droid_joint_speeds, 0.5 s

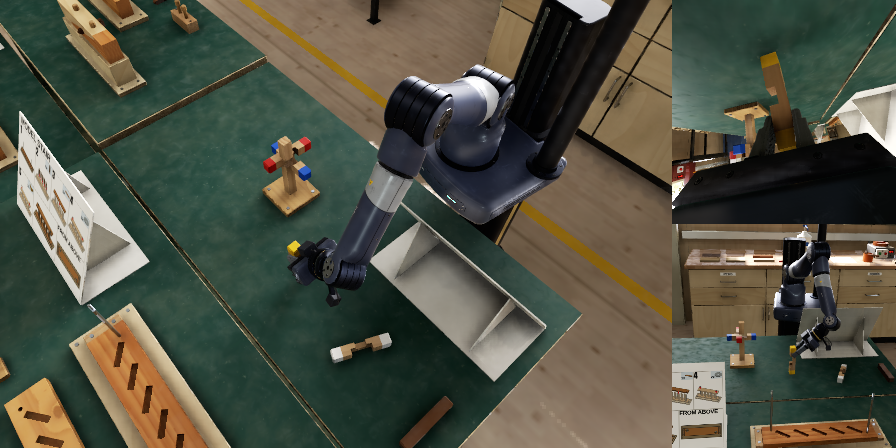R joints -19 65 74 -53 66 131, 574 4 906, 10 -73 -67, 98 17 -4, 25. Torso joints 589. Base. Camera 811 547 1902, -30 -47 -83, -84 54 0

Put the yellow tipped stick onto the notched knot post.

[0.05, -0.26, 0.18, 0.02, 0.00, -0.74, 1.00, 0.000, 0.000, 0.000, 0.000]
